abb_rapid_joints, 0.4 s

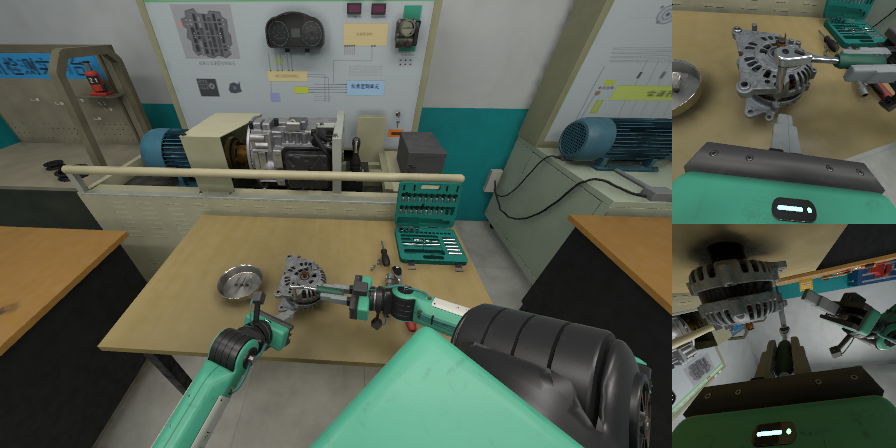R joints -31 46 4 115 -31 22 70, 466 -335 151, 80 59 -6, -59 80 0, 21. L joints 29 2 -61 93 -150 49 -4, 506 -232 98, 32 -76 -57, -92 -39 0, 0. Torso joints 681. Camera 117 -60 735, 59 -52 -62, -67 -75 0
T_ROB_R: MoveAbsJ [-31.1,46.4,3.9,115.0,-31.2,21.9,70.2], vmax, fine, tool0;
T_ROB_R: g_MoveTo 20.8;
T_ROB_L: MoveAbsJ [28.9,2.5,-60.7,92.7,-149.8,48.9,-3.9], vmax, fine, tool0;
T_ROB_L: g_MoveTo 0.0;
Set_torso [680.6];

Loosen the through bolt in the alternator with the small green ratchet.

T_ROB_R: MoveAbsJ [-34.5,31.6,1.4,125.3,-36.2,-1.1,62.9], vmax, fine, tool0;
T_ROB_R: g_MoveTo 0.0;
T_ROB_L: MoveAbsJ [29.0,2.2,-60.8,92.2,-149.8,48.8,-3.9], vmax, fine, tool0;
